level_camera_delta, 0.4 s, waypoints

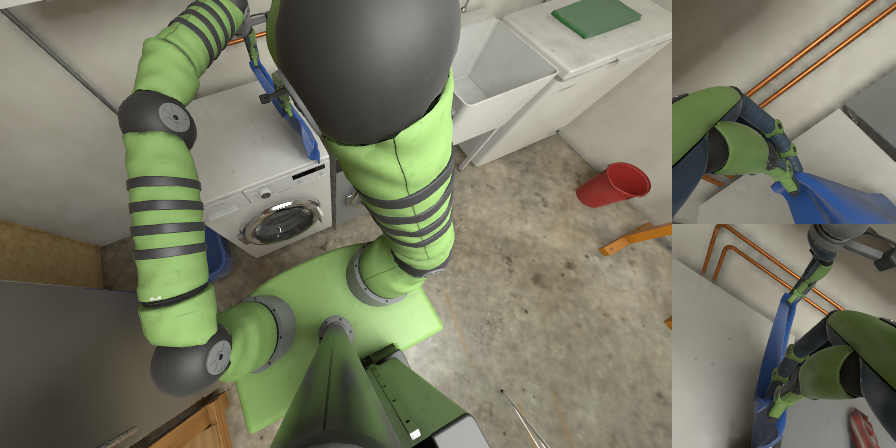R -143 509 565, -8 98 17, -43 -19 88, 2, tips 15 29 146, 23 46 145, 6 46 144. L -274 509 789, -5 99 11, 31 12 -94, 0, tips 13 -32 146, 24 -46 145, 7 -47 144. Camera 761, 0 93 36, 100 0 0

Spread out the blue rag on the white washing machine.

R405573470491490495498t501515499i497489495m500495497 L418573477490510496499t502484499i497510495m499506497
